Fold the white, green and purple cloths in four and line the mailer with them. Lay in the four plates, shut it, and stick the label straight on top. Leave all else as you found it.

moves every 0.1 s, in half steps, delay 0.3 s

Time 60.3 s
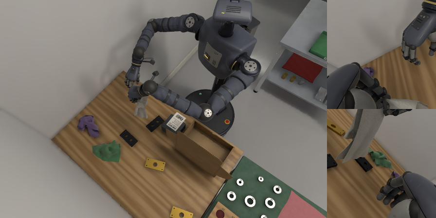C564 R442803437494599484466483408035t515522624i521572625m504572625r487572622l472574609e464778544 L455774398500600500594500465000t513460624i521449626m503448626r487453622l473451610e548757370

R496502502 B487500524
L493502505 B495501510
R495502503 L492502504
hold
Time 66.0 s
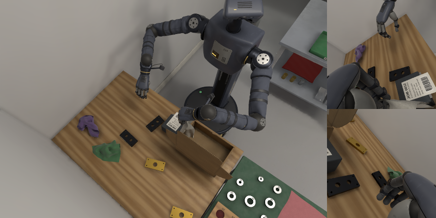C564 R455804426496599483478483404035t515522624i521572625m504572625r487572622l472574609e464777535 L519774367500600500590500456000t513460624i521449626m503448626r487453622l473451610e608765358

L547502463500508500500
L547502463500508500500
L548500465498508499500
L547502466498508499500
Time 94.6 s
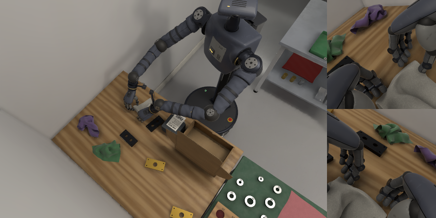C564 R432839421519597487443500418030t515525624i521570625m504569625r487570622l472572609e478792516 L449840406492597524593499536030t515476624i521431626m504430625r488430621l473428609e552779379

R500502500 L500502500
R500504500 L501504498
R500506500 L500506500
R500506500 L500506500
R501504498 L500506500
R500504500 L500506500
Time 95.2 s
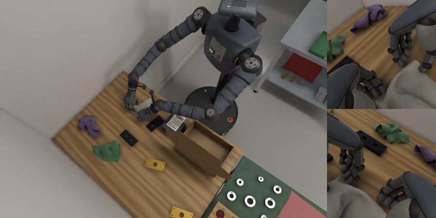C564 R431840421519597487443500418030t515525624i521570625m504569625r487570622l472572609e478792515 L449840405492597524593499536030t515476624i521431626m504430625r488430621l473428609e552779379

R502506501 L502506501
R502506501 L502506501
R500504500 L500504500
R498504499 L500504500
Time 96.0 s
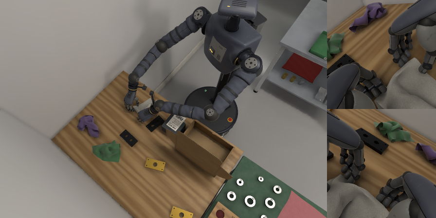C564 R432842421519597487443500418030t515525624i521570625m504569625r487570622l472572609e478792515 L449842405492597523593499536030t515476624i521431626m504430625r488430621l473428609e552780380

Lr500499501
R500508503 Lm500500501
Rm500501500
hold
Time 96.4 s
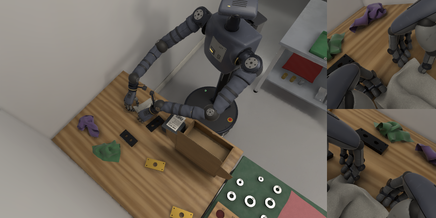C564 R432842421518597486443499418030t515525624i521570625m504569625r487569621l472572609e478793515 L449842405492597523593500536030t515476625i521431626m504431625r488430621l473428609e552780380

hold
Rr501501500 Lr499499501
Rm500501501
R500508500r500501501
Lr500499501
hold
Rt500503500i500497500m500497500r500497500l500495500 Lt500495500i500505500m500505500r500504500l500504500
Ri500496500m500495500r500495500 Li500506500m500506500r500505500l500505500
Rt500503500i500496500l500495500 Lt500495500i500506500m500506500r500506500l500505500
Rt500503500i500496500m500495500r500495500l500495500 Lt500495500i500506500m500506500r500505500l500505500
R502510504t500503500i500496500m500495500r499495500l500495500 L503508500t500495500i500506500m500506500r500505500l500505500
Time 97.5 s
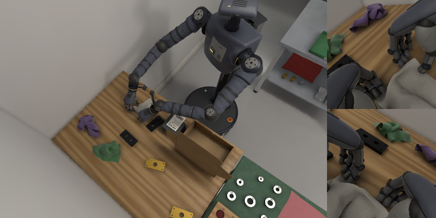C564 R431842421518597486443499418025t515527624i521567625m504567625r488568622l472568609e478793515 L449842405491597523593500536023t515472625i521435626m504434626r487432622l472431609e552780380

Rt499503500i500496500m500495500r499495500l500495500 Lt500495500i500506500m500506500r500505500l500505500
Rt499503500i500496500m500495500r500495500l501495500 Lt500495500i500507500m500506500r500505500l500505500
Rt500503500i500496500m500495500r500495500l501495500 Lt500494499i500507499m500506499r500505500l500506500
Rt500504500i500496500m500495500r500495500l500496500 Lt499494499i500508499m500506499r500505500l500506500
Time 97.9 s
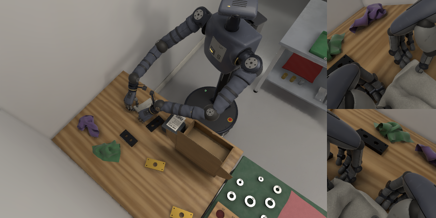C564 R431842421518597486443499418016t515530624i521562625m504560625r487562621l472562609e478793515 L449842405492597523593500536012t515468625i521441626m504440626r487438622l472437609e552780380

Rt500504500i500495500m500496500r500495500l500496500 Lt499494500i500507499m500506500r500505500l500506500
R502508504t500504500i500495500m500495500r500496500l500496500 Li500507499m500506500r500505500l500506500
Rt500505500i500494500m500495500r500495500l500495500 L503510500m500506499r500505500l500506500
R500510503t500505500i500494500m500495500r500495500l500495500 Lt500494498i500504499m500503499r500507500
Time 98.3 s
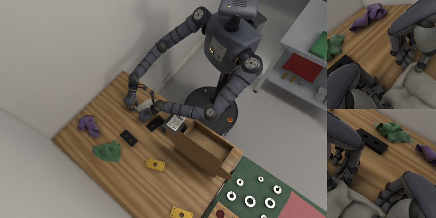C564 R431842421518597486443499418009t515533624i521558626m504555625r487557621l472556609e478793515 L449842405492597523593500536002t516464625i521448626m504446626r487444622l472445609e552780380

Rt499505500i500494499m500495500r500495500l500496500 L503510500t500489496i499505498m500503498
Rt499506500i500493498m500495500r500495500 Lt500484495i499508497m501504498
Rt500508499
Rt500508498m500498499
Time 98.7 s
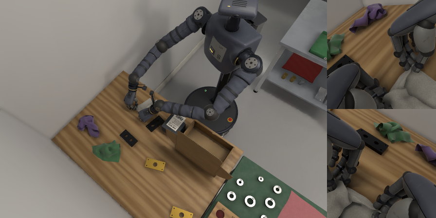C564 R431842421518597486443499418001t515536625i521553626m504551625r487551621l472550609e478793515 L449842406492597523593500536000t516463625i522449626m503448626r487452622l472451610e551780380

Rt500512496i499493498m501496498
Rt500514495i499491497 Lt500485495
hold
hold
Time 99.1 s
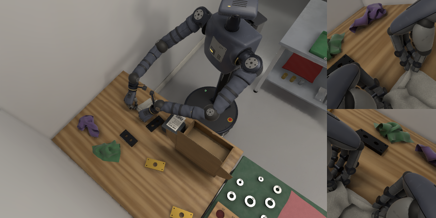C564 R432842421518597486443499418000t516538625i522552626m504550626r487547621l472549609e478792515 L449842405492597523593499536000t516463626i522449626m504448626r487453622l472451609e552780380

R500504503t500517494i498491497m500495498 L501502498t501482494i498510497m500505498
R502496504t501525489i498486494m500493496 L501494498t502474489i498514494m500508496
R499482504t502531485i498483492m500492495 L501480498t503468485i498518492m500510495
R497466503t502529487i498485493m501493496 L503464497t502471487i498516493m501508495
R500454500t501520493i497489496m501496499 L503456497t501480492i498512495m501505497
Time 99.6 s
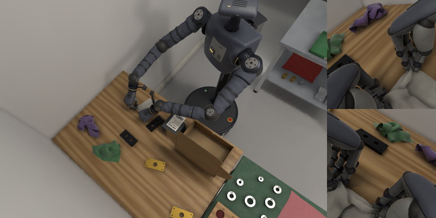C564 R432842421519597486443500418000t516538625i521550626m504548625r487547621l472549609e478792515 L449842405492597523593499536000t516462625i521449626m504448626r487453622l472451609e552780380

R499454502t502517494i500489496m501497499 L503456497t502482494i501512496
R499456502t502520493i502486495m500495498 L503456497t502480492i501514495
R502456501t502523491i500485494 L503456500499500502500t501484495i500512496m500504499
R503456503499500502500t500516494i499489496m500497498 L506454502
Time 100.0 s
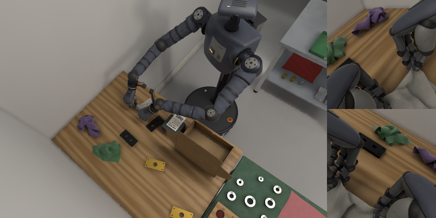C564 R432835421519597486443500418000t515540625i519552626m504548625r487547621l472549609e476790516 L449835405492597524593499536000t515461625i520447626m504449625r487453622l472451609e552777377

R505456504t499516494m501497498 L507454504499500502500t501483494m501504498e506476484
R503454505497498503500 L507454504497500503500m501505498
R503454505t500518493i498488495m501496498 L510454503497500503500
R505456507497498503500 L510456503497498503500t500482494
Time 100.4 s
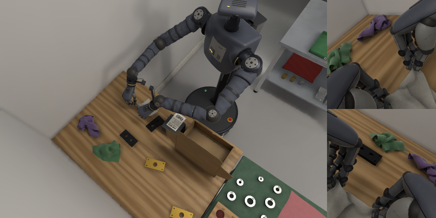C564 R432826422518597486443499418000t517539625i522552626m503547625r487547621l472549609e475788518 L450825405491597523593500536000t516462625i522449626m503449626r487453622l472451609e553773374

R508454506497498503500t500520492i498486495m500495498 L510458503496498505500t501479492i497513495m500505497
R508454509496498502500t501523491i498484494 L510458506496500505500t501476491i497514494m501506497
R508454512496498502500t501525489i498483493m501494497 L510458506496500505500t502474489i497516493m501507496
R509456511496498505500t502528487i498482492m501493496 L512456505493498505500t502471487i498518492
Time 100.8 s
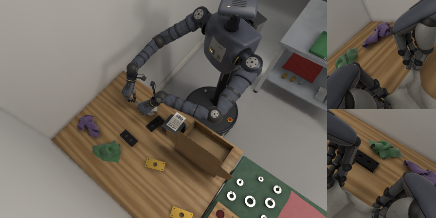C564 R433816423516597484444496417000t517540625i521552626m504547625r487547621l472549609e473786521 L451815406488597521593504537000t516462625i523449626m504449626r487453622l472451609e554769371

R509456511496498505500t502531486i499481492m501493496 L512456505493498505500t502469486i497520492m500508496
R511456512495498503500 L513458506495498506500t502468485i496520491m500509495e505476488
R511458512495498503500t502531485 L513460506495498506500e508478488
R512460513496498505500 L515460504494498508500
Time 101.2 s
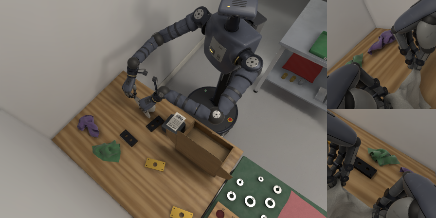C564 R435806424514597481445492417000t516540625i521552626m504546625r487547621l472549609e472784524 L454806407484597517592509538000t516460625i522447626m504450626r487453622l472451609e555766369

R514460512496498505500 L513462506494498508500i498521491m502508496
R508470509496498505500 L512472505
R505482507 L507482504496500502500
R502492504 L503492500
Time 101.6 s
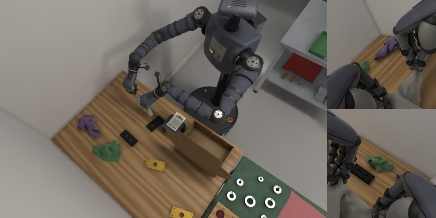C564 R438797426511597478447487416000t516540625i520552626m505547625r487547621l472549609e471782528 L456797409478597513591516538000t515460625i521447626m503450625r487453622l472451609e557763367

hold
hold
hold
hold
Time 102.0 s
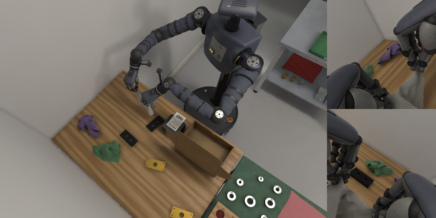C564 R440793427510597477447485416000t516540625i520552626m505547625r487547621l472549609e471782528 L457793409476597511591518538000t516461625i522448626m504450626r487453622l472451609e557762367

hold
hold
hold
hold
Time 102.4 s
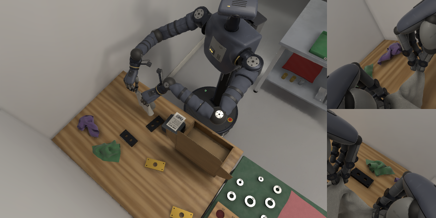C564 R440793427510597477447485416000t516540625i520552626m505547625r487547621l472549609e471782528 L457793409476597511591518538000t516461625i522448626m504450626r487453622l472451609e557762367

hold
hold
hold
hold
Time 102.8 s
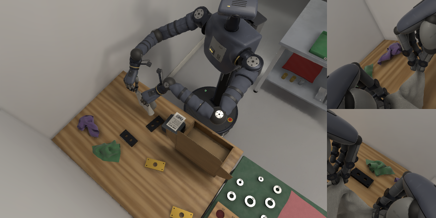C564 R440793427510597477448485416000t516540625i520552626m505547625r487547621l472549609e471782528 L457793409476597511591518538000t516461625i522448626m504450626r487453622l472451609e557762367

hold
hold
hold
hold
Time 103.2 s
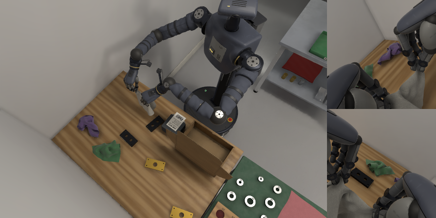C564 R440793427510597477448485416000t516540625i520552626m505547625r487547621l472549609e471782528 L457793409476597511591518538000t516461625i522448626m504450626r487453622l472451609e557762367

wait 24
R502502510 L506504508
R509504518 L513506516
R518510531 L523508532
R525514542e507508550 L529510543
R528516544e510508556 L529514546
R528518542e511508552 L525518542
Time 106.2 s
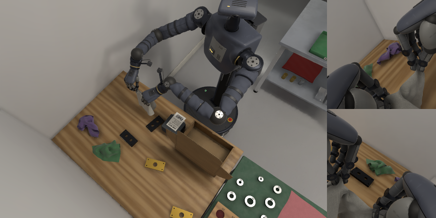C564 R441794429510597477448485416000t516540625i520552626m505547625r487547621l472549609e472783532 L459794412476597511591518538000t516461625i522448626m504450626r487453622l472451609e557763367

R518520534 L520520535
R513520524498498499500 L515520526t502471487i497518492m500508496
R504522514 L505522512t501479492i498514494m500506497
R499524504 L499526504t501482493i498513495m500505497e500508503
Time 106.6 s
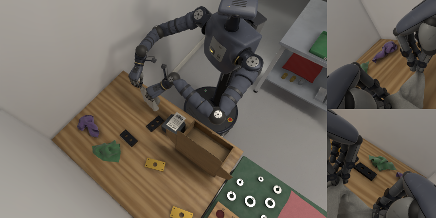C564 R447797438509597477447485416000t516540625i520552626m505547625r487547621l472549609e474784543 L464797421476597510591518538000t516461625i522448626m504449626r487453622l472451609e556766369

R494528498t502528487i499482492 L493530496e502508501
R489530491t501519493i500487495m499496498 L488530490t500479492i496514494m501506497e504512501
R483534486t500516494i499489496 L483536486t501476490i497516493e503514503
R481536482 L480536483t502473489i498518493m501507497
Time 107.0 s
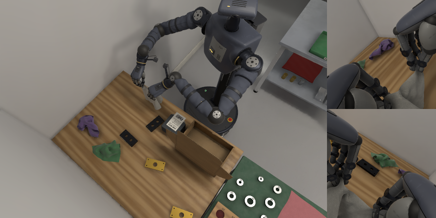C564 R448802440510597476448485416000t516540625i520552626m505547625r487547621l472549609e476786545 L465802423477597510591518538000t517461625i523447626m503449626r487453622l472451609e556768370

R480540480m500496498 L480538478t503471487i498519492m501508496
R478542476 L479540475t503469486i499521491m501509496
R477540475t500519493i499487495 L478540473t503469485
R475538474t500516494i500488496 L477538475
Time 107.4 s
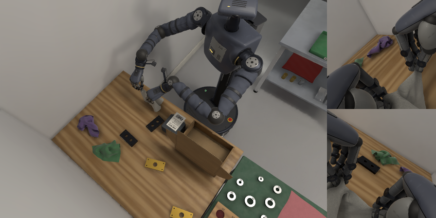C564 R444810437510597476448485416000t517540625i521552626m504547625r487547621l472549609e476789542 L461810420477597511591518538000t515460625i519447626m504450626r487453622l472451609e556771371

R475536477 L478536476t501472487i496519492m501508496
R478536479t500518493i499488495 L480534478t501470486i496520491
R481532479t499517494i498489496 L478532479t501472487i496519492
R480532478 L478532479t502470486i497520491e492504509
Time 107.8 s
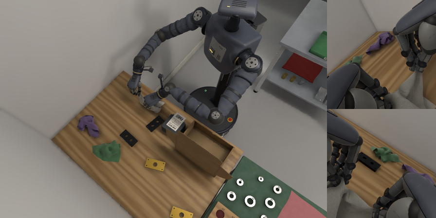C564 R439818432510597476448485416000t517539625i522552626m503546625r487547621l472549609e477791535 L456818415477597511591517538000t517460625i523447626m504450626r487453622l472451609e556775372

R480530478 L480532478t502469485m500508495
R480530478t500518493i498488495 L480530478t500475490i496516493m500507496
R480530478t499517494i498489496 L480532478t499484494i497512495m500504497
R480530478 L478532479m501504498
